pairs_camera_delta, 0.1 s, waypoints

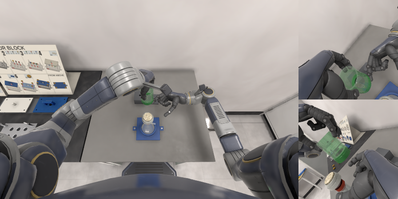R 50 40 599, -73 66 -19, -67 -64 37, 48, tips 15 4 125, 15 90 126, 6 43 74, -10 40 66, -21 39 60. L -9 -37 532, 1 49 87, -31 83 -46, 49, tips 15 -12 124, 24 -76 125, 7 -76 125, -10 -43 56, -22 -42 51. Base. Head 0 60. Camera 704, 0 -50 -87

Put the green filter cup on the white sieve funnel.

R: position x=+0 y=+0 z=+0 grip=-1 thumb thumb_x=+0 thumb_y=+0 thumb_z=+0 index index_x=+0 index_y=+0 index_z=+0 middle middle_x=+0 middle_y=+0 middle_z=+0 ring ring_x=+0 ring_y=+0 ring_z=+0 little little_x=+0 little_y=+0 little_z=+0 | L: position x=+3 y=+50 z=-44 rotation rx=-0.5 ry=+0.1 rz=+0.9 grip=-15 thumb thumb_x=+1 thumb_y=-14 thumb_z=-2 index index_x=-2 index_y=+8 index_z=-1 middle middle_x=+0 middle_y=+7 middle_z=-2 ring ring_x=+0 ring_y=+0 ring_z=+0 little little_x=+0 little_y=+0 little_z=+1 | base forward=+1 left=+0 turn_left=+0.0 | head pan=-0.1 tilt=-0.2
